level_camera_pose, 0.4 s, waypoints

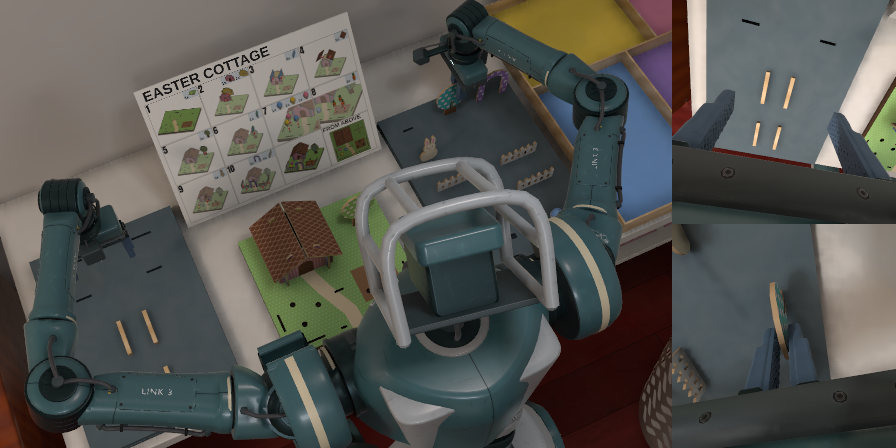R 183 1525 1113, 0 100 0, -41 0 91, 10. L -450 1398 687, 0 100 0, 91 0 42, 90. Base. Camera 1614, -4 88 47, 100 4 0
R546881528500600500459500591010 L387849422500600500591500542090 B500500500

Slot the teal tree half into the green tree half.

R546881528500600500459500591000
